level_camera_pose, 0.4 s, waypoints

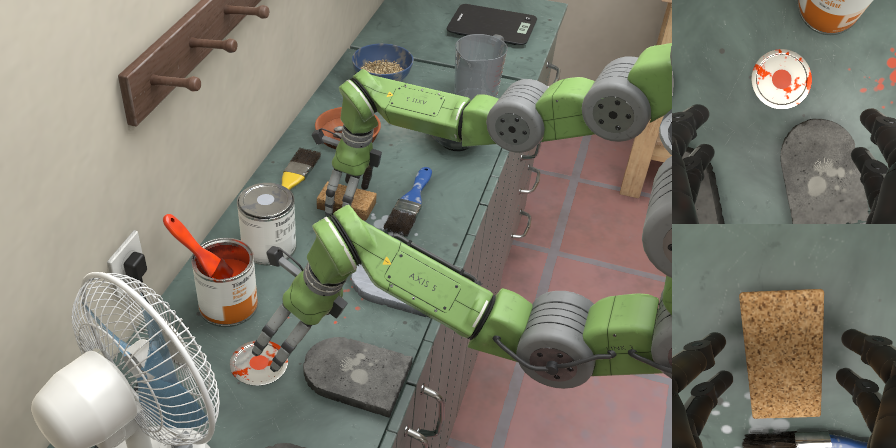R 21 1105 1350, -11 99 5, 38 0 93, 92, tips 18 -54 147, 18 54 146, -18 54 147, -18 -54 147. L -68 999 896, -31 93 21, 56 0 83, 121, tips 18 69 147, 18 -68 147, -18 -69 147, -18 69 147. Camera 1133, 0 66 75, 100 0 0
R505776588489599505538500593092t500500500i500500500m500500500r500500500 L483750474469593521556500583121t500500500i500500500m500500500r500500500

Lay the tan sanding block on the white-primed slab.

R505778588488599505538500593092 Lt500499500m500501500
